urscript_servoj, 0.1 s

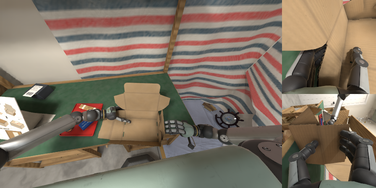R joints 50 85 -119 118 23 51 40, 290 -187 843, 22 98 0, 0 0 100, 55, tips 0 -37 145, 23 36 147, 0 36 147, -23 35 147. L joints 43 52 -79 100 -18 22 115, 480 26 776, 14 -94 -32, -96 -4 -29, 61, tips 0 74 146, 23 2 142, 0 -5 146, -23 -3 145. Torso joints 661. Base. Head -10 50. Camera 127 -14 1384, 63 -11 -77, -17 -99 0
servoj([0.8719, 1.4792, -2.0838, 2.0607, 0.4073, 0.8832, 0.6913]) # right
rq_move(144) # right
set_thumb([0.000, -0.037, 0.145]) # right
set_index([0.023, 0.036, 0.147]) # right
set_middle([0.000, 0.036, 0.147]) # right
set_ring([-0.023, 0.035, 0.147]) # right
servoj([0.7574, 0.9034, -1.3762, 1.7510, -0.3105, 0.3908, 2.0103]) # left
rq_move(132) # left
set_thumb([0.000, 0.074, 0.146]) # left
set_index([0.023, 0.002, 0.142]) # left
set_middle([0.000, -0.005, 0.146]) # left
set_ring([-0.023, -0.003, 0.145]) # left
set_torso([0.661])
set_base([0.000, 0.000, 0.0000])
set_head([-0.1733, 0.8730])

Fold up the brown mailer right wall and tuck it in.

servoj([0.8304, 1.4278, -2.0815, 2.0033, 0.4584, 0.8912, 0.7005]) # right
rq_move(143) # right
set_index([0.023, 0.035, 0.147]) # right
servoj([0.7280, 0.8785, -1.3970, 1.7011, -0.2781, 0.3913, 1.9356]) # left
rq_move(129) # left
set_thumb([0.000, 0.075, 0.145]) # left
set_index([0.023, 0.004, 0.141]) # left
set_middle([0.000, -0.004, 0.146]) # left
set_torso([0.678])
set_base([0.000, 0.000, -0.0001])
